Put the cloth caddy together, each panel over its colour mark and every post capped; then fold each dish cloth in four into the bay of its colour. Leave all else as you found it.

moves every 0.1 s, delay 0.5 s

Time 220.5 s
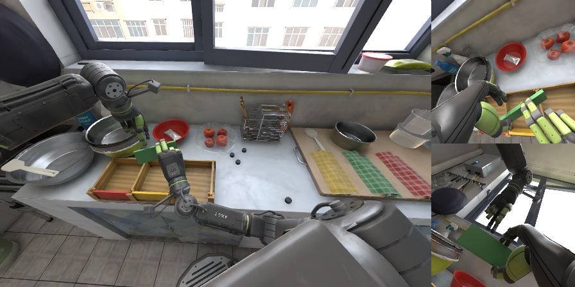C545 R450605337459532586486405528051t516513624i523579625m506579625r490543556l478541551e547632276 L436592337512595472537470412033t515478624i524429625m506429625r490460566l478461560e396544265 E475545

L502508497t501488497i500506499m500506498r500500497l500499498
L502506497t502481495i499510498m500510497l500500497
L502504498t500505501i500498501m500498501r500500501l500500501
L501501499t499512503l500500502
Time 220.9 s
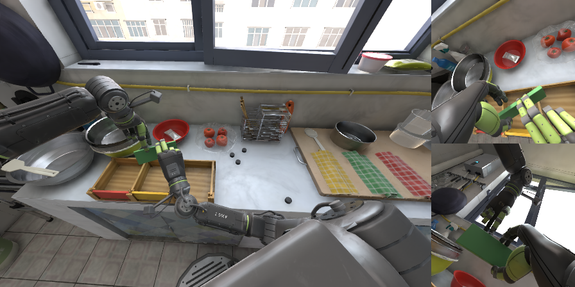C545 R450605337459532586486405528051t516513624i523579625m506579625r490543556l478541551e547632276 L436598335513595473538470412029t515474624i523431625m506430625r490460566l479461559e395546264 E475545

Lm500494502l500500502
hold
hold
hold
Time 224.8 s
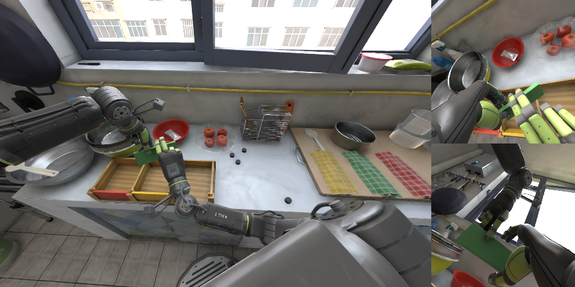C545 R450605337459532586486405528082t515497624i523594625m506594625r490540560l479539555e547632276 L437602334514595473538470412003t515463624i524444626m504446625r490458556l478458551e394548264 E475545

Rr500500502l500500502
Rr500500502 Lt503474488i497516493m501512494
R502499499
R503498498
R506497496
R510496495
R515496495499500500500
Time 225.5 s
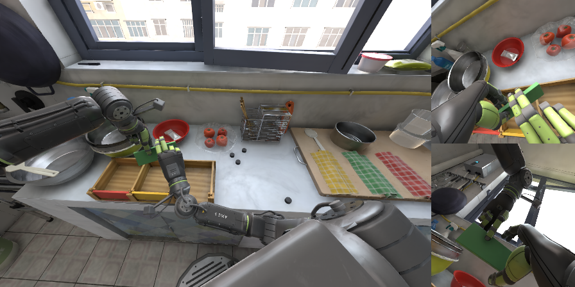C545 R450605337459532586486405528082t515498624i523594625m506595625r490540565l478539559e547632276 L437602335514595473538470412003t515463624i524444626m504446625r490457556l478458551e394548264 E475545

R519496495498500499500
R525496499495500498500
R530496503492500497500
R532497507490500495500e525496505
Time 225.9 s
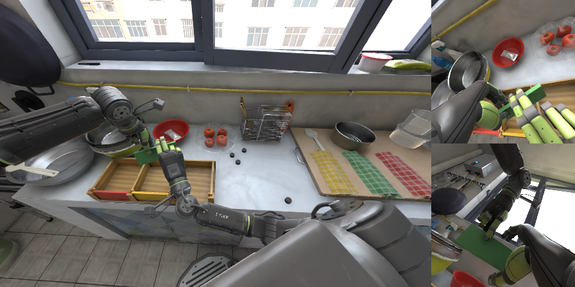C545 R452605335459532586486405528082t515498624i523594625m506595625r490540566l478539560e549633275 L437602335514595473538470412003t515463624i525446625m504445625r490457556l478458551e394548264 E475545

R531499510488500494500e525493512
R528501512487499493500t500501500
R523502510487498493500 Li495516493
R518504508487497493500 L500499500
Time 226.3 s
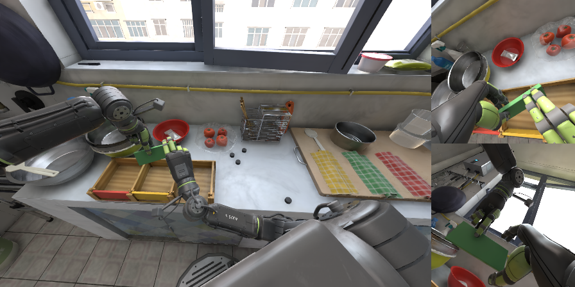C545 R460604335460537584484407534082t515498624i523594625m506595625r490540566l478539560e558632274 L437602335514595473538470412003t515463624i525446625m504445625r490457556l478458551e394548264 E475545

R515505507487496492500
R513506507487496492500
R512506507487496492500
R512506507487496492500i500499500m501499500 L501499498
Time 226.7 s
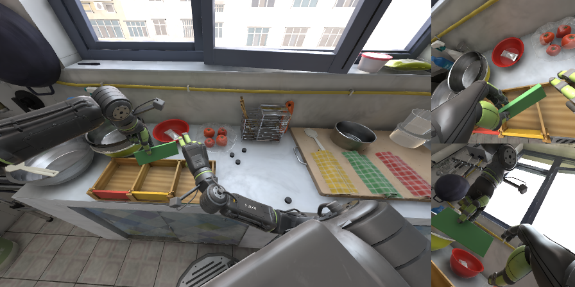C545 R473605339463555575475417549081t515499624i523595625m506595625r490540566l478539560e568628279 L437602335513595473538470412003t515463624i525446625m504445625r490457556l478458551e394548264 E475545

R513506507487496492500 L503500496501501500500
R513506507487496492500t500503500i500499500m500498500 L506501493502502500500
R513506507486496492500t500501500m500499500 L510503491503504501500
R512506507486496492500 L514504487505506501500
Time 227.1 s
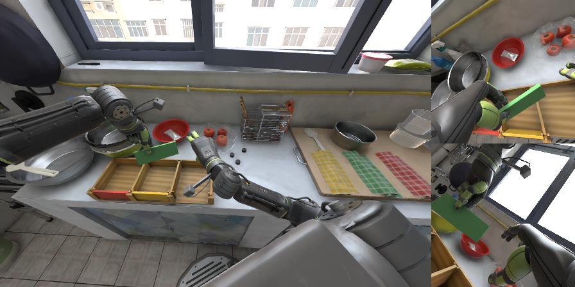C545 R479608342467572561463431562081t515499624i523595625m506595625r490540566l478539560e574622288 L437602335513595473538470412003t514463624i523445625m504445625r490457556l478458551e394548264 E475545

R513506507487496492500 L519506484506508500500
R515507507488495492500t500502500i500499500m500499500e513479515 L521507482507508500500
R518509509489494492500t500507501i500497501m500496500r500500498l501500498 L522508482507509500500
R523512510491492493500t500504500i500495500m500495500r500500501l501500500 L522508481507509500500e497502497
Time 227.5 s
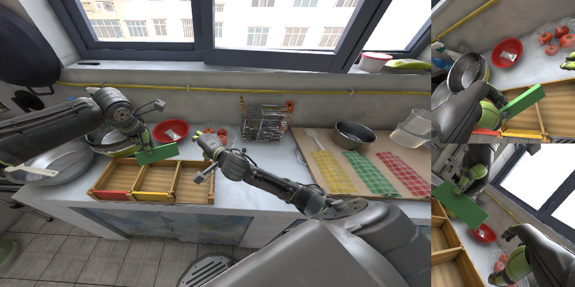C545 R485612345474586543451449571078t515501624i523594625m506593625r490540566l478539560e579615296 L439602333513596475536472411003t514463624i523445625m504445625r490457556l478458551e393548263 E475545

R528514509492490493500t500503500m500496500r500500501 L521508481507509501500e498501498
R533516509493488493500t500501499i500492499m500495500l500500501 L521507481507509501500e500505500
R535517511493487493500t500503500i500496500m500495500 L521509481506509500500i496517492
R535517512494487494500t500504500i500495500m500495500 L521509481507509500500
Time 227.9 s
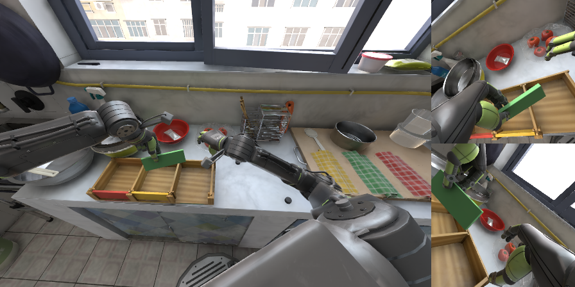C545 R492616348482595525441470575076t515502625i523593625m506593625r490540566l478539560e585606302 L447605327509598483525481405003t514463624i523445625m504445625r490457556l478458551e391550261 E475545

R533516512494488494500t500505500i500495500m500495500 L520509481507509500500
R529517510495488495500t500509500m500495500 L519509482506509500500i503516493
R524517508496488496500t500504500i500495500m500495500 L516508485505507500500t501473488m501510495
R520517507497489497500t500504500i500495500m500495500 L512509488504505500500
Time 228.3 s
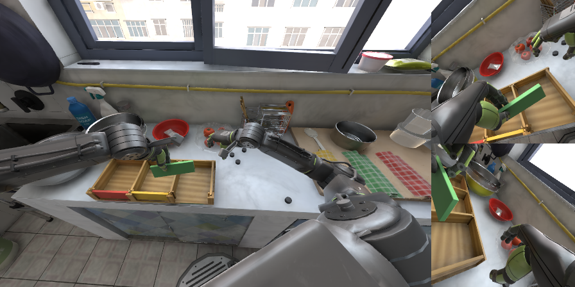C545 R505623353491599511427485567065t515506624i523585625m506586625r490540566l479539560e596595301 L456609320506599492512491401003t514463624i523445625m504445625r490457556l478458551e390552260 E475545

R516517506499489498500t500503500m500496500 L507511492503504500500
R512517505500490499500t500504500i500497500m500497500 L503512495
R509517504500491499500t500501500i500499500m500499500 L501512498501501500500e503505502
R507516503500492499500t500505499i500497500m500497499r500500498l500500499 L500511499i498516492
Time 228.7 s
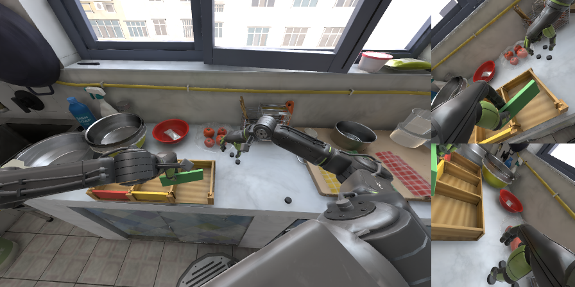C545 R518631358497600502416497554052t515514625i523580625m506580625r490540566l479539560e602589300 L465613313505600501499501400002t516464624i520445625m504447624r490457556l478458551e391556261 E475545

R506513501500493500500t500502500i500499500m500499500r500500499l500501500 L499509499
R504509500500494500500t500506499i500497499m500497499r500500499l500500499 L499507499t500474489
R503505501t499500500i501501500m500501500r500500501l500500501 L499504499
R501502500500498500500 Lt504473489m500514493
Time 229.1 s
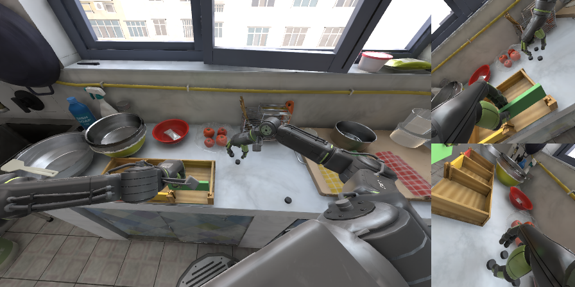C545 R525638361500600500408500540043t515517625i523575625m506575625r490540566l479539560e601589300 L468619311505600504495504400003t515464624i522446625m505446625r490457556l478458551e391560262 E475545

Lt506472488
Rt500499500 L500499498
Lm498513493
hold
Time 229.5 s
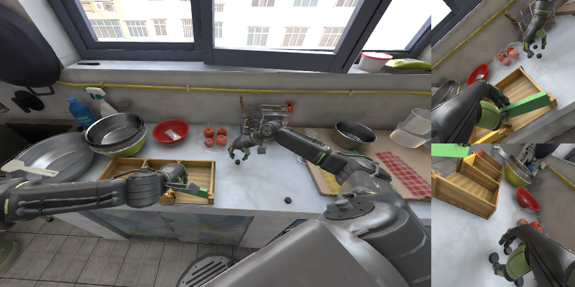C545 R527644362500600499405500531036t515521624i523572625m506573625r490540565l479539559e600591300 L468623311505600504494505400002t512464624i527449624m506444626r490457556l478458551e391562261 E475545

Lt507472488
hold
R499498499 L499499499t508472488i493512494
hold
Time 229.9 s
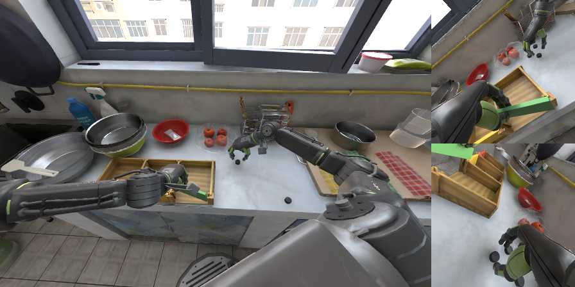C545 R528645362500600499404500529040t515520624i524574625m506574625r490540566l478539560e600592300 L468623311505600504494505400002t512464624i527450623m508444626r490457556l478458551e391562261 E475545

Lt509472488
R499499499 Lt510472488i500512495
hold
hold
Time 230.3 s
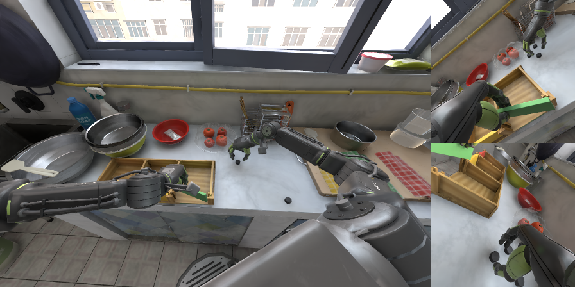C545 R528645362500600499404500529040t515520624i524574625m506574625r490540566l478539560e600592300 L468623311505600504494505400002t512464624i526450623m509444626r490457556l478458551e391562261 E475545

hold
Li497514494
hold
hold
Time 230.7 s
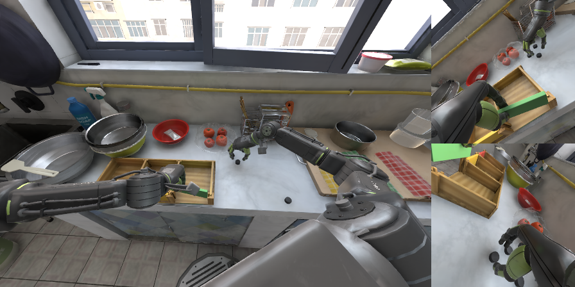C545 R527645362500600499404500529040t515520624i524574625m506574625r490540566l478539560e600592300 L468623311505600504494505400003t513464624i521447624m508445625r490457556l478458551e391562261 E475545

hold
hold
hold
hold
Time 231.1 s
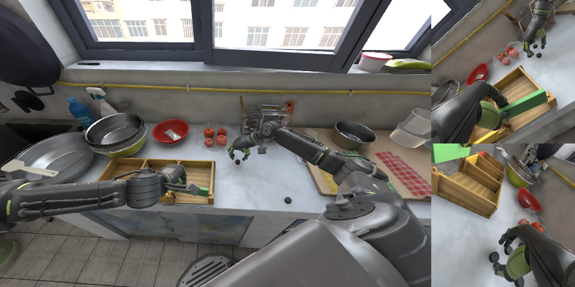C545 R527645362500600499404500529040t515520624i524574625m506574625r490540566l478539560e600592300 L468623311505600504494505400003t515464624i522446625m508445625r490457556l478458551e391562261 E475545

hold
L499499498
L499500498
L500501498
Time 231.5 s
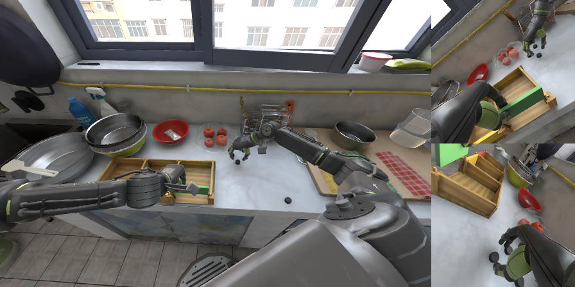C545 R527645362500600499404500530040t515520624i524574625m506574625r490540566l478539560e600592300 L468623311505600504494505400003t515464624i521446625m508446625r490457556l478458551e391562261 E475545

L501502498500500499500
L501502498
L500502498500500499500
L499502498
hold
L500500499
hold
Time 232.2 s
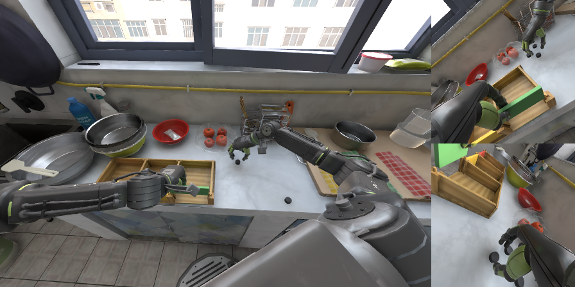C545 R527645362500600499404500530040t515520624i524574625m506574625r490540566l478539560e600592300 L468624311505600504494505400003t515464624i521446625m508446625r490457556l478458551e391563261 E475545

Lm497512494
hold
hold
L499499498500500499500
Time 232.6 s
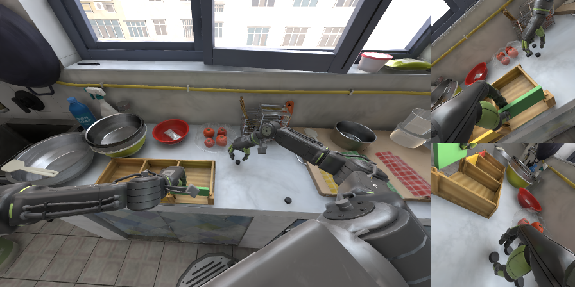C545 R527645362500600499404500530040t515520624i524574625m506574625r490540566l478539560e600592300 L468625310506600504494505400003t515464624i521446625m508446625r490457556l478458551e391564261 E475545

L499500499t505472488i500515493m500509495
L500502499
L500502500
L500502499t503471488i497514494m499510495
L500501499
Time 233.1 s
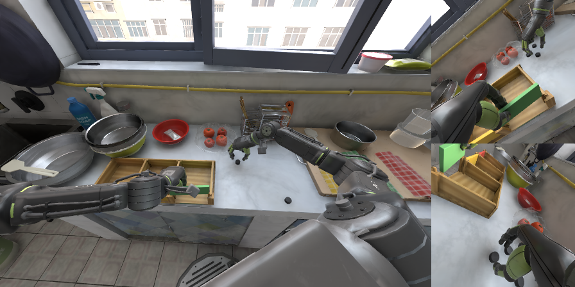C545 R527645362500600499404500530040t515520624i524574625m506574625r490540566l478539560e600592300 L468625310506600504494505400003t516464624i520445625m506447625r490457556l478458551e391564261 E475545

hold
L501501499
L501502499499500499500t503472488m498512494
L500502498
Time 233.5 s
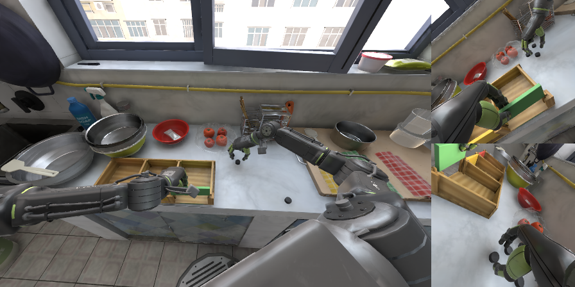C545 R527645362500600499404500530040t515520624i524574625m506574625r490540566l478539560e600592300 L468627311507600504494504400003t517465624i524446625m507447625r490457556l478458551e391565261 E475545

L500502498500500499500
L500503498500500499500
L500504497500500498500
L500504497
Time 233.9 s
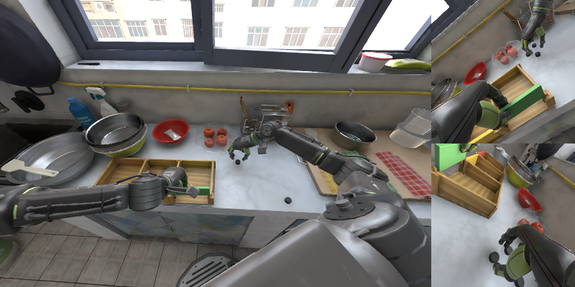C545 R528645362500600499404500529040t515520624i524574625m506574625r490540566l478539560e600592300 L468627311507600504494504400003t516464625i523446625m507446625r490457556l478458551e391566261 E475545

L501503497
L502502498500500499500
hold
L502501498
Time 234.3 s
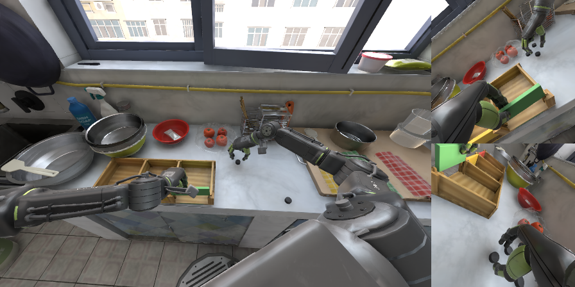C545 R528645362500600499404500530040t515520624i524574625m506574625r490540566l478539560e600592300 L468628311508600504495504400003t516464625i523446625m506446625r490457556l478458551e390567260 E475545

hold
hold
L502500497
L502499497499502500500
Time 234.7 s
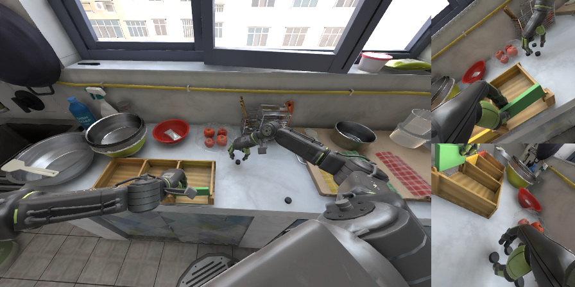C545 R528645362500600499404500530040t515520624i524574625m506574625r490540566l478539560e600592300 L468629311510599504495504400003t515464625i523446625m506446625r490457556l478458551e390568259 E475545

L501499497
L501499497500502500500
L500499497500502500500
L500499497500502500500
L500500497500501501500
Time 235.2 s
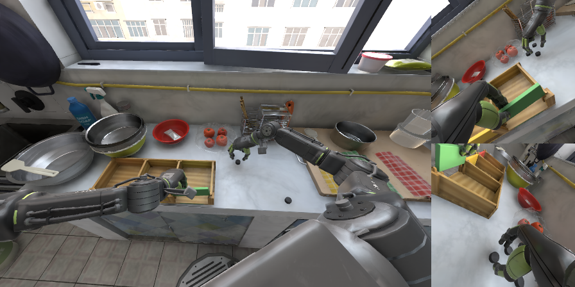C545 R528645362500600499404500530040t515520624i524574625m506574625r490540566l478539560e600592300 L468629311510599503494504400003t515464625i523446625m506446625r490457556l478458551e390568259 E475545

L500501498500501502500t502472488i498514494m499511494
L501501498
hold
hold
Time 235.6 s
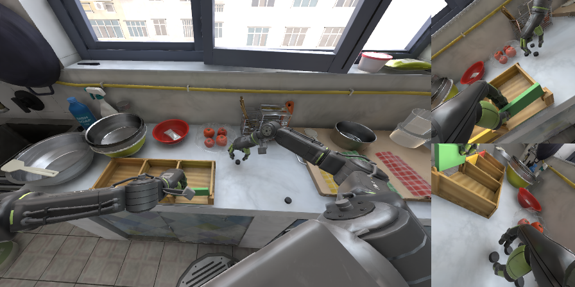C545 R528645362500600499404500530040t515520624i524574625m506574625r490540566l478539560e600592300 L467629310510599503492504400003t516464625i523446625m506446625r490457556l478458551e389567258 E475545

L501499498i497513495
hold
L501498498500500500500
L500497498
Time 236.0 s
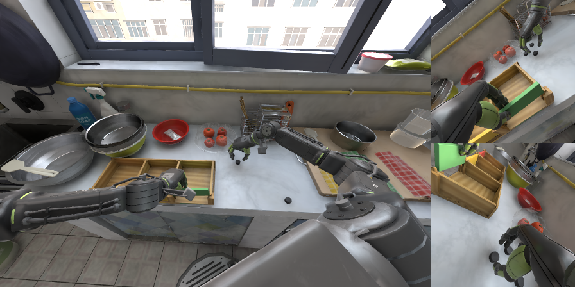C545 R528645362500600499404500530040t515520624i524574625m506574625r490540566l478539560e600592300 L467630310508600503491504400003t516464625i524446625m506447625r490457556l478458551e390567259 E475545

hold
L499498499500500499500
L499498499
hold
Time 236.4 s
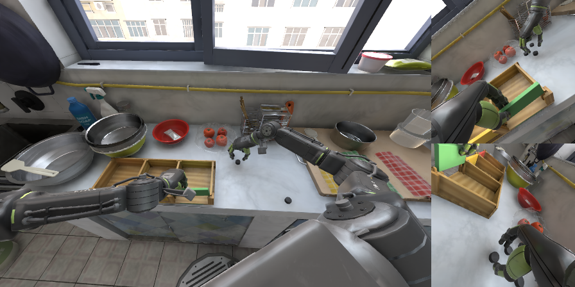C545 R528645362500600499404500530040t515520624i524574625m506574625r490540566l478539560e600592300 L467629310509600503492504400003t516464625i524446626m506446625r490457556l478458551e390567259 E475545

hold
hold
L498498499
hold
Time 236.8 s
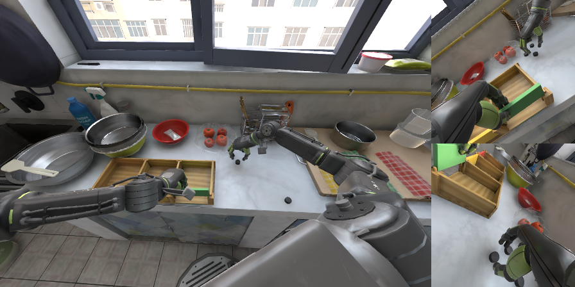C545 R527645362500600499404500530040t515520624i524574625m506574625r490540566l478539560e600592300 L467629310510599503492504400003t516464625i524446626m506446625r490457556l478458551e389567258 E475545

L498499500
L498500499500500501500
L499501499
L500501499500500501500e502497503
L500502499
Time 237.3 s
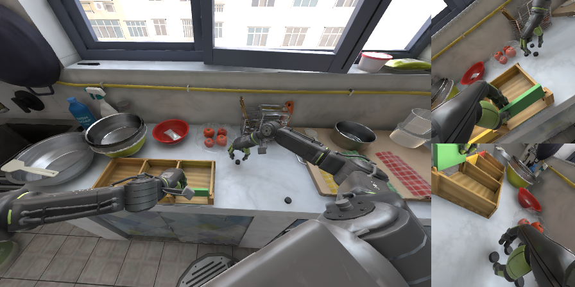C545 R527645362500600499404500530040t515520624i524574625m506574625r490540566l478539560e600592300 L467628310509599503492504400003t516464625i524446626m506446625r490457556l478458551e389567258 E475545

L500501498500500501500
L500501498
hold
hold
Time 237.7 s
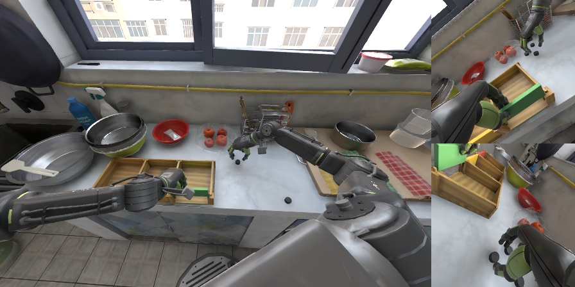C545 R527645362500600499404500530040t515520624i524574625m506574625r490540566l478539560e600592300 L467629311508600503492504400003t516464625i524446626m506446625r490457556l478458551e389566259 E475545

hold
L500500499500500501500
L500501499
L500502499500500502500
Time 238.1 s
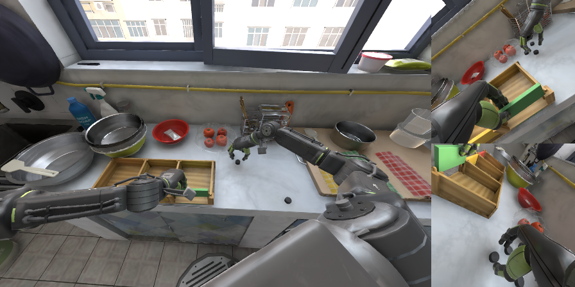C545 R527645362500600499404500530040t515520624i524574625m506574625r490540566l478539560e600592300 L467630310507600503492504400003t516464625i524446626m506446625r490457556l478458551e390566259 E475545

L500503499499500502500
L500504499499500502500
L500505499
L500507499500500501500
L500509498t501473488i496514494m499510495
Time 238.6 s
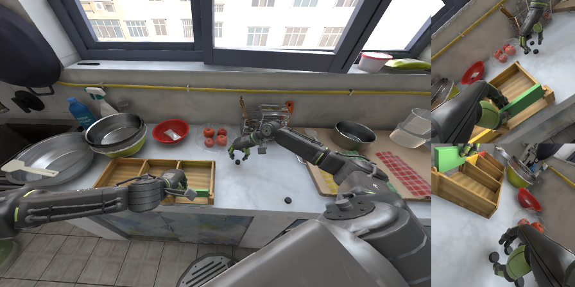C545 R527645362500600499404500530040t515520624i524574625m506574625r490540566l478539560e600592300 L467631310506600503492503400003t516464625i524446626m506446625r490457556l478458551e391567260 E475545

L500510498
L500510499
L499510499i497515493
L499509499
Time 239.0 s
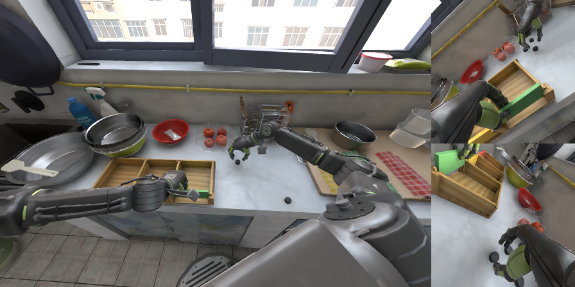C545 R527645362500600499404500530040t515520624i524574625m506574625r490540566l478539560e599592300 L467634311503600502492502400003t516464625i524446626m506446625r490457556l478458551e392568261 E475545

L499507499
L499506498
L499504498e501500501
L499504499
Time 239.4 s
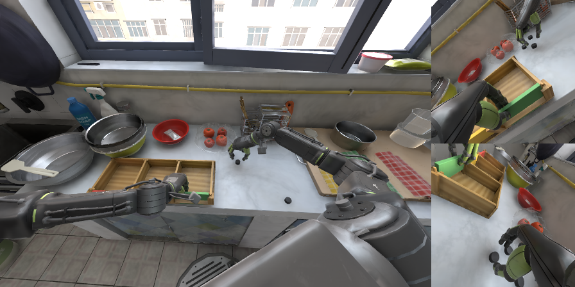C545 R527645362500600499404500530040t515520624i524574625m506574625r490540566l478539560e599592300 L467638311503600502492502400003t515464624i522445626m506446625r490457556l478458551e392571261 E475545

L499503499
L499502498
hold
hold
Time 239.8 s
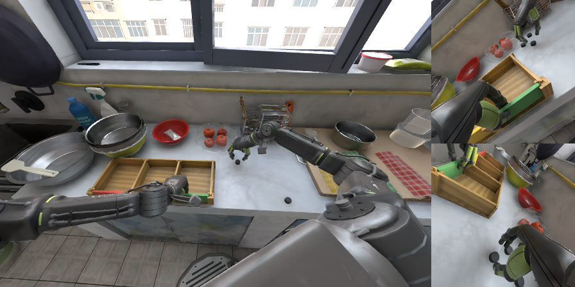C545 R527645362500600499404500530040t515520624i524574625m506574625r490540566l478539560e599592300 L467641310503600502492502400003t515464624i522445625m506446625r490457556l478458551e393573261 E475545

L499501499t500486495i500508497m500505497
L499500498t500501500i500501500m500501500
L499499498t500502500i499498500m500498500
Lt500504500i499496500m500496500
Lt500509500i500490500m500488500r500501502l500501501
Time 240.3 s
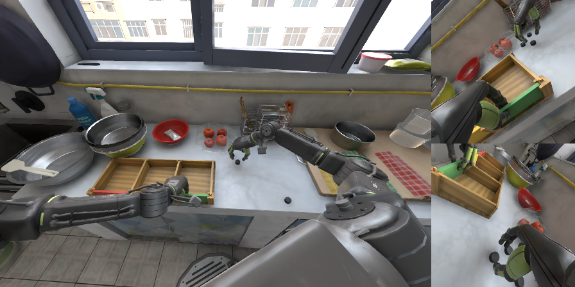C545 R527645362500600499404500530040t515520624i524574625m506574625r490540566l478539560e599592301 L467642311503600502492502400003t515464624i522445625m506446625r490457556l478458551e393573261 E475545

Lt500513500i501484500m500484500r500504503l500501504
Lt500509500i501488500m500488500r500501505l500501503
Lt500504500i501494500m500495500r500501503l501501505
Lr500499505l501501504
L500498499l500500503
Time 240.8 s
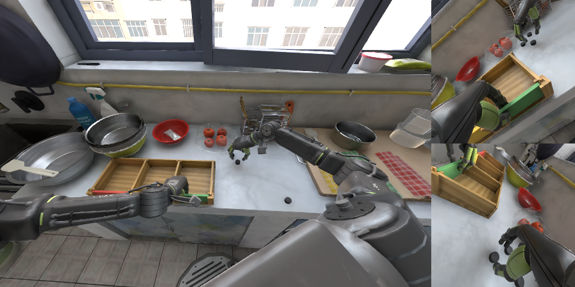C545 R527645362500600499404500529040t515520624i524574625m506574625r490540566l478539560e599592300 L467642310503600502492502400010t515468625i522442626m506442625r490457556l478458551e393573261 E475545

L500495499i501501500l500500502
L500492499r500500502
L499486499
L499481499
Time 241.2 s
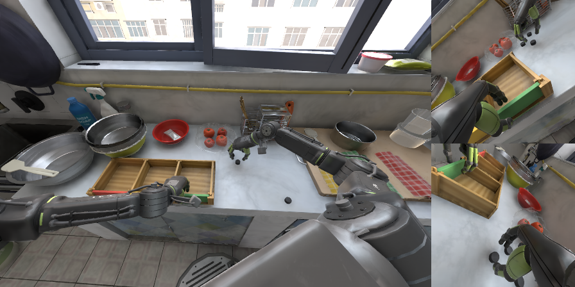C545 R527645362500600499404500530040t515520624i524574625m506574625r490540566l478539560e600592300 L467642310503600502492502400034t515478625i523429626m506429626r490459561l478460556e393573261 E475545

L497476498r500501501l501501501
L494474498500499500500e495480499
L485475496500497500500
L476478494500496500500
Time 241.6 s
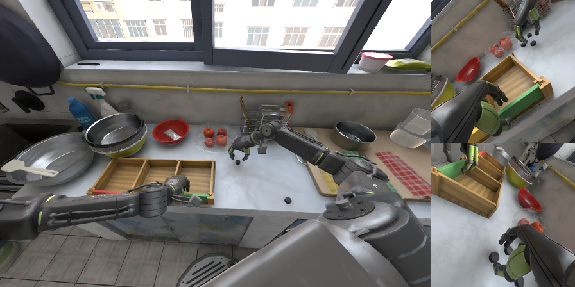C545 R527645362500600499404500530040t515520624i524574625m506574625r490540566l478539560e600592300 L467639310503600502492502400033t515478625i524429626m506429626r490459565l478460559e393571261 E475545

L466482490500495500500
L459485488499494501500
L457486487499493501500e476486466
L457485488500493500500e478485464
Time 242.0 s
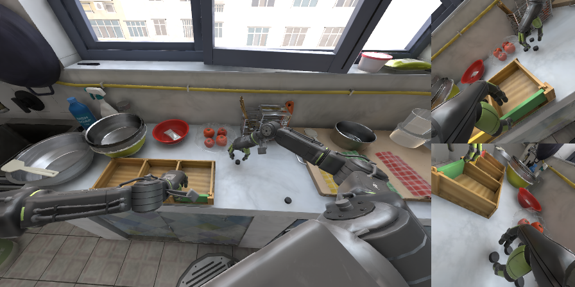C545 R527645362500600499404500529040t515520624i524574625m506574625r490540566l478539560e600592300 L465629310503600502493502400033t515478625i524429626m506429626r490460566l479461560e390564259 E475545

L458486488500493500500
L459486489499493500500
L459486488499493501500
Rt500501500i500499500 L457484487499493501500
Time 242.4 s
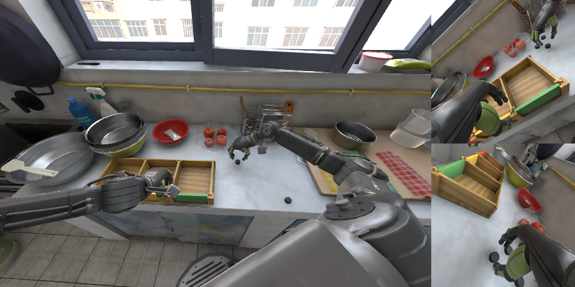C545 R527645362500600499404500530040t515520624i524574625m506574625r490540566l478539560e600592301 L450622306502600502501502400033t515478625i524429626m506429626r490460566l479461560e379558246 E475545

R500500499t500500501 L457484487500494501500
R500502499t501500500 L456484488500494500500e494492459
R501505499m500499500 L456484488500493500500
R501506499501500500500 L456484488499493501500
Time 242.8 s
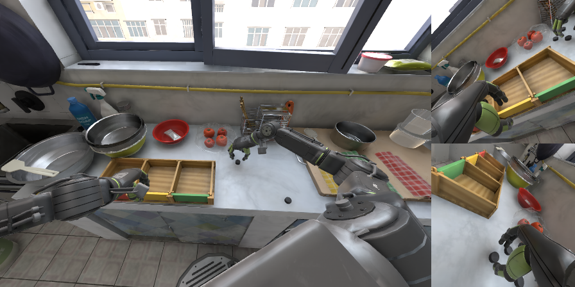C545 R528645362500600499404500530040t515520624i524574625m506574625r490540566l478539560e600592301 L432616302502600501512501401033t515478625i524429626m506429626r490460566l479461560e372554229 E475545

R501507499 L456485489499493501500
R501507499m500501500 L457486490500493500500
R501506499500500501500t500505500i499498500m500499500r500500499l500500499 L458487490500493500500
R500506499t499500500i499500500m500501500r499500500 L458486490499493501500
